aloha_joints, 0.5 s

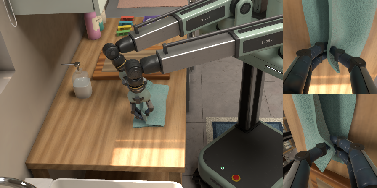R joints 16 84 188 14 -109 30, 555 -257 33, -34 34 -88, 63 -61 -48, 0, tips 0 -5 145, 12 4 147, -12 4 147. L joints -25 87 268 2 -91 -20, 660 -126 36, -8 1 -100, -70 71 6, 0, tips 0 8 146, 12 -3 147, -12 -5 147. Torso joints 682. Camera 1302 800 1051, -45 -64 -62, -77 63 -9
[-0.437, 1.525, 0.268, 0.028, -1.593, -0.351, 0.00, 0.000, 0.008, 0.146, 0.012, -0.003, 0.147, -0.012, -0.005, 0.147, 0.275, 1.468, 0.188, 0.248, -1.896, 0.531, 0.00, 0.000, -0.005, 0.145, 0.012, 0.004, 0.147, -0.012, 0.004, 0.147, 0.682]

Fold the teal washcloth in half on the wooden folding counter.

[-0.430, 1.520, 0.267, 0.030, -1.588, -0.358, 0.40, 0.000, 0.034, 0.145, 0.012, -0.033, 0.146, -0.012, -0.033, 0.146, 0.278, 1.467, 0.188, 0.248, -1.896, 0.529, 0.73, 0.000, -0.056, 0.146, 0.012, 0.057, 0.146, -0.012, 0.057, 0.146, 0.682]
